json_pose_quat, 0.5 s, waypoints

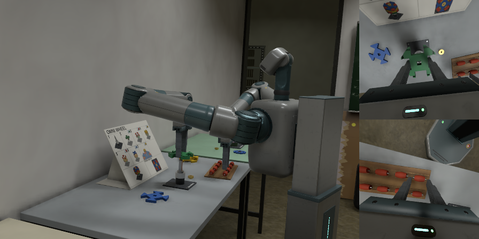R 421 -159 62, 0 0 -100, -44 90 0, 52. L 490 119 156, 0 0 -100, 35 -94 0, 58. Base. Camera -627 1360 540, 67 -73 -13, -73 -68 4
{"right": {"position": [0.421, -0.159, 0.062], "rotation": [0.001, 0.225, -0.974, 0.001], "gripper": 0.052}, "left": {"position": [0.490, 0.119, 0.156], "rotation": [0.001, 0.984, 0.179, 0.001], "gripper": 0.058}, "base": [0.000, 0.000, 0.000]}

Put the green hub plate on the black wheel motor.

{"right": {"rotation": [0.000, 0.226, -0.974, -0.002]}, "left": {"position": [0.489, 0.119, 0.108], "gripper": 0.047}}
